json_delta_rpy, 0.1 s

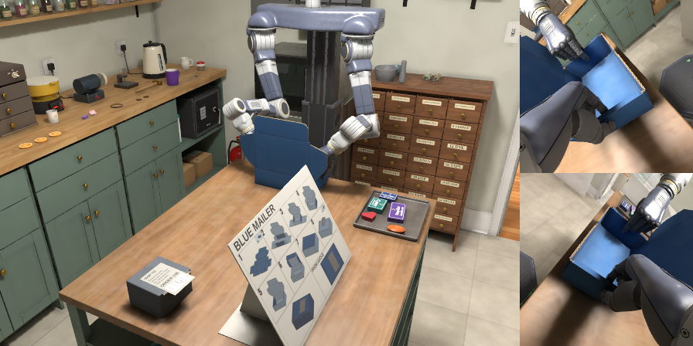R 427 -20 938, -1 -1 -100, 0 100 -1, 0, tips 16 45 123, 17 62 123, 7 45 62, -11 43 56, -22 42 51. L 425 214 935, 0 0 -100, 0 100 0, 0, tips 15 -37 124, 16 -54 126, 6 -45 63, -10 -42 56, -22 -41 51. Base. Camera 1812 741 1685, -78 -44 -45, -48 88 -2

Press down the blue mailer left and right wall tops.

{"right": {"position": {"x": 8.3, "y": 12.3, "z": 0.2}, "rotation": {"roll": -0.1, "pitch": 0.2, "yaw": 0.8}}, "left": {"position": {"x": 5.7, "y": 12.5, "z": -0.4}, "rotation": {"roll": 0.0, "pitch": -0.1, "yaw": 0.5}}}
